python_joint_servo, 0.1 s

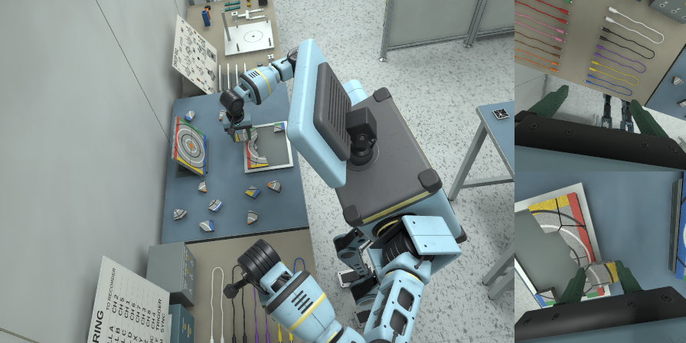R joints 90 84 -70 109 87 -88 -57, 412 -479 929, 0 0 -100, 99 -14 0, 53. L joints 143 54 -88 109 116 -108 59, 418 271 1172, -1 0 -100, 0 -100 0, 110. Torso joints 432. Base. Camera 372 616 2158, 1 -59 -80, -97 19 -15
right.servo_j([1.577, 1.462, -1.214, 1.897, 1.514, -1.531, -1.000])
right.gripper.move(0.053)
left.servo_j([2.493, 0.944, -1.536, 1.896, 2.017, -1.889, 1.030])
left.gripper.move(0.110)
torso.move(0.432)
base.move(0.000, 0.000, 0.000)

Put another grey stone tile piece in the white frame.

right.servo_j([1.547, 1.502, -1.201, 2.035, 1.516, -1.521, -1.344])
right.gripper.move(0.043)
